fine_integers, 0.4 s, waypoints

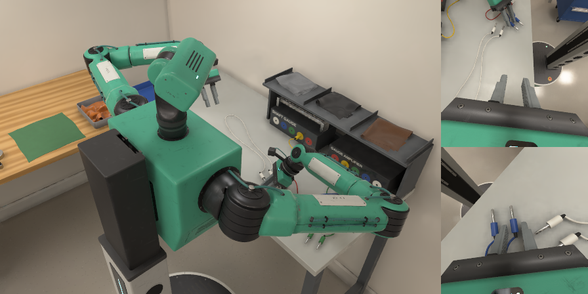R 420 -6 857, -44 41 -80, 69 72 -1, 26. L 435 319 1070, -11 -58 -81, -99 17 1, 29. Base. Camera -351 -667 1891, 49 59 -64, 76 -64 0
42036,-599,85719,-9463,-23454,-2991,2561,43530,31863,107010,16768,-19827,5373,2880,0,0,0

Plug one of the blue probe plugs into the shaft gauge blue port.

41977,-639,85701,-9471,-23453,-2995,1461,43532,31867,107009,16767,-19825,5373,2880,0,1,0
